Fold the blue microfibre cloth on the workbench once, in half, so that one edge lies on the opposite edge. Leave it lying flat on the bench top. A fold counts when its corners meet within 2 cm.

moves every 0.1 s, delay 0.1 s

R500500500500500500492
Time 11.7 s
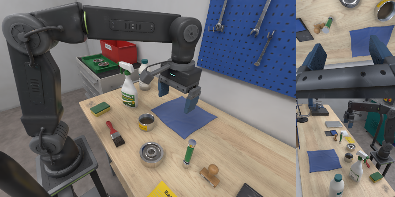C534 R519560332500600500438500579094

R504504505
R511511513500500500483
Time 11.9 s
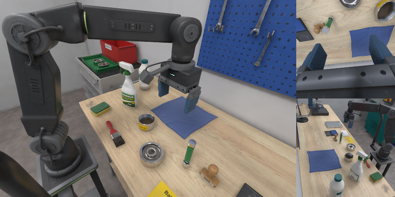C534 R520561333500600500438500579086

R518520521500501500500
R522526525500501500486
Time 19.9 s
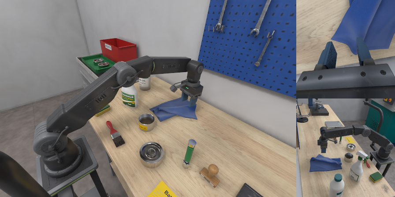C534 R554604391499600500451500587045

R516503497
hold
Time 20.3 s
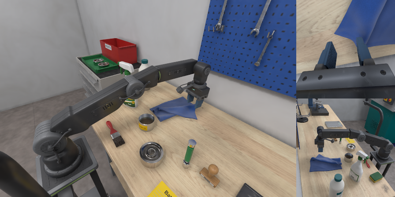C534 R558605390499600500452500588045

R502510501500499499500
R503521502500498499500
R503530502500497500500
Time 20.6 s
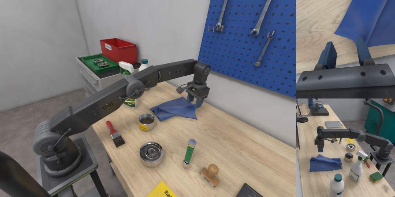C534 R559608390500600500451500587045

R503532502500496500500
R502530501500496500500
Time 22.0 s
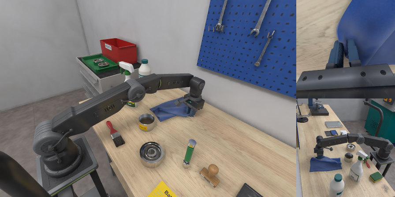C534 R558625394500600500446500584008

R498504503500501500500
R498496505502504500500
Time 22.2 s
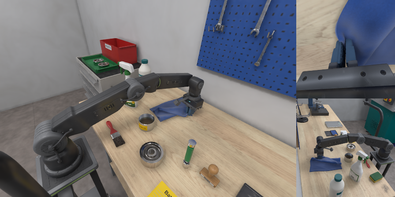C534 R558625395501600500447500585007

R498487509503507498500
R497476516505510496500
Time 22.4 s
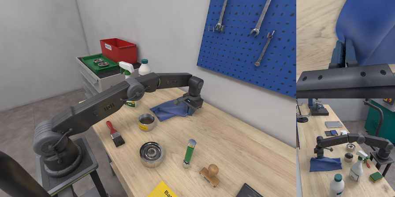C534 R562626399501600502450499586006

R497470523505512496500
R496475528505512496500
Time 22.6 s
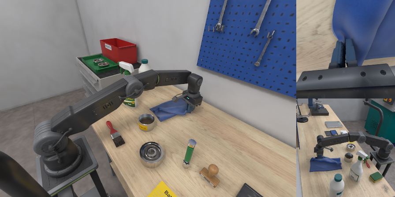C534 R556619400505600505456497590006

R496484527504510496500
R497492518503506498500
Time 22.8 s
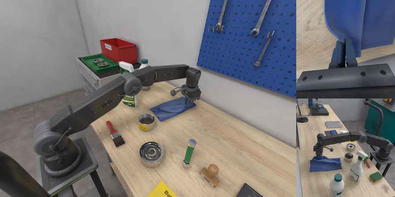C534 R555613407509599508465495594006

hold
hold
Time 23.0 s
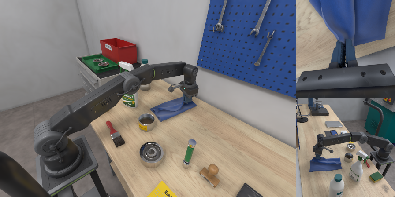C534 R555613409509599509467494594006

hold
R499502510502504498500
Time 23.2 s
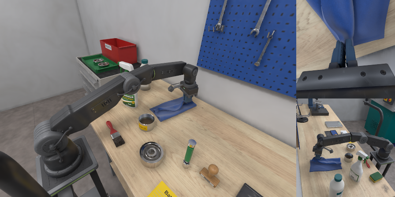C534 R555613409509599509467494594006

R498504520503507497500
R496508527504509497500
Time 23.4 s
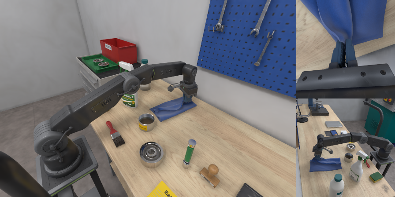C534 R559616417512599511474492596006

R496512528504510497500
R496514526504509497500
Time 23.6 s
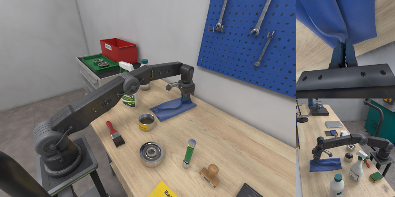C534 R558618422515598513479491597006

R498514520504508497500
R499511513504507497500
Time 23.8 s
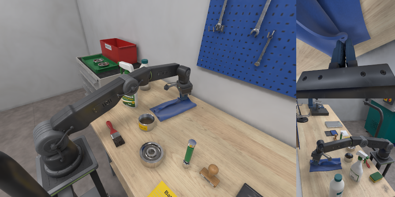C534 R553619423518597514484488598006

R499509508503506498534
R500505504
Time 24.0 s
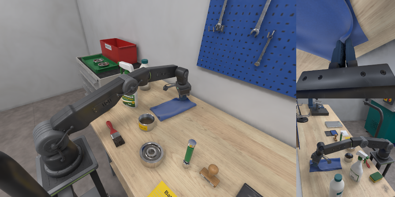C534 R553621425520597516489486598006

R500502502
hold
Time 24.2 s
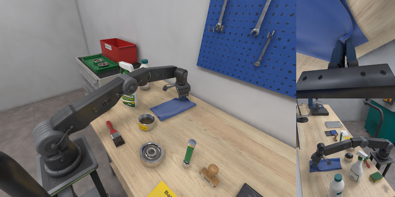C534 R553621425520597516489486598017

hold
hold
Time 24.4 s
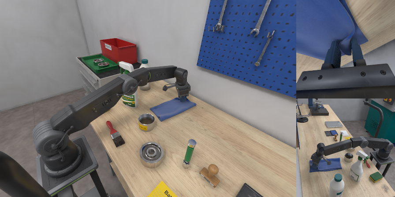C534 R553621425520597516489486598039

hold
hold
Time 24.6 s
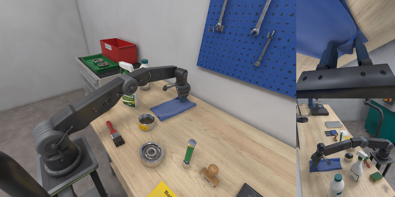C534 R553621425520597516489486598040

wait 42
R500498500
R498492498498496501500
R496484496496491502500
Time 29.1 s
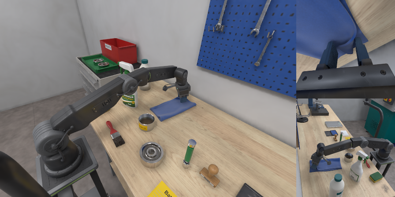C534 R553620425519597515487487598040

R494476491495487504500
R492472486494485505500
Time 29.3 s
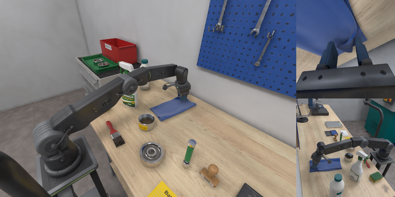C534 R551615424515598513478490597040

R494473479493484505500
R497479474493484505500
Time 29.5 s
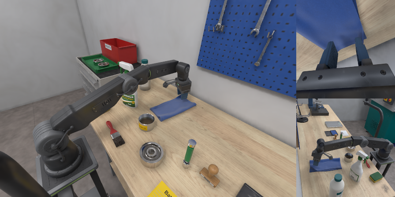C534 R555613424512599511470493595040

R501490470494484505500
R502500471494485505500
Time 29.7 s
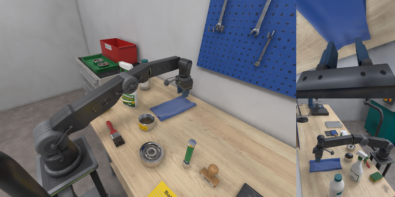C534 R550606413506600507457497590040

R501506473494486505500
R499508478495488504500
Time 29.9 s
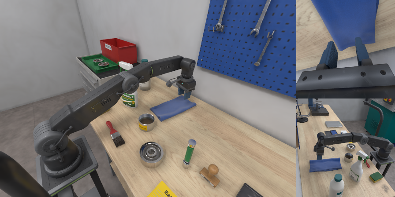C534 R551607409503600504450498586040

R499505487497493502500
hold
